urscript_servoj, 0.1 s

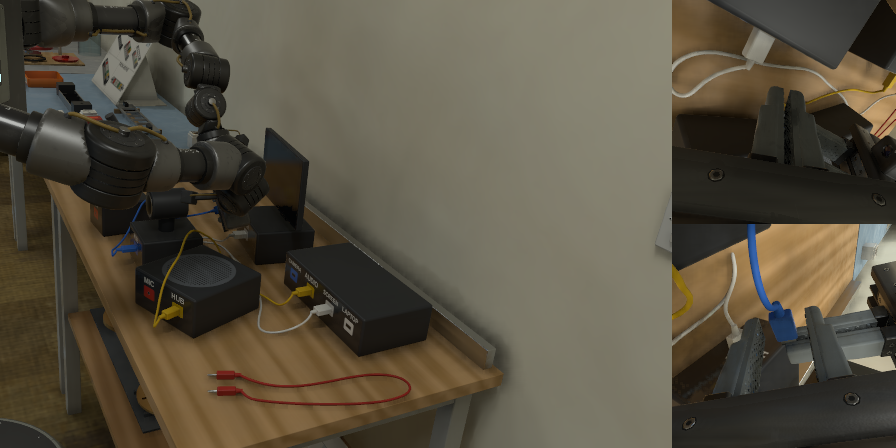R joints 72 -6 -88 54 -46 31 119, 510 205 111, -32 79 -52, -39 39 84, 33. L joints 91 53 -110 119 -42 -17 12, 524 238 112, 38 -37 -85, 60 -60 53, 3. Torso joints 726. Base. Camera 740 -1081 635, 1 93 -38, 99 4 12
servoj([1.2607, -0.0986, -1.5364, 0.9363, -0.8045, 0.5441, 2.0744]) # right
rq_move(179) # right
servoj([1.5944, 0.9299, -1.9168, 2.0699, -0.7255, -0.2976, 0.2070]) # left
rq_move(247) # left
set_torso([0.726])
set_base([0.000, 0.000, 0.0000])

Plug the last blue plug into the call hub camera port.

servoj([1.2536, -0.1121, -1.5405, 0.9216, -0.7990, 0.5408, 2.0705]) # right
rq_move(255) # left
set_base([0.000, 0.000, -0.0003])
